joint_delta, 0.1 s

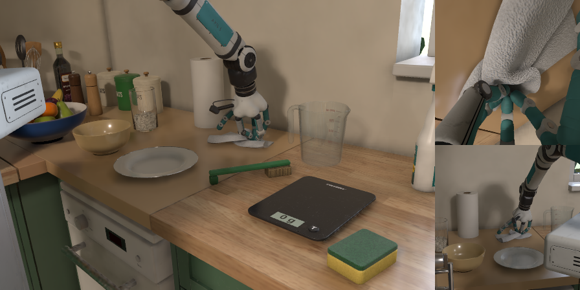R joints 43 72 59 8 32 1, 629 -505 24, 27 -16 -95, 60 -74 30, 6, tips 0 -9 146, 112 -36 129, 7 10 147, -8 10 147, -15 -3 146. Torso joints 863. Camera -507 -408 390, 95 1 -32, -1 -100 -5

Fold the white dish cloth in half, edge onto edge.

R490469564503468505501t500498501i500501500m499500500r500500500l500499500
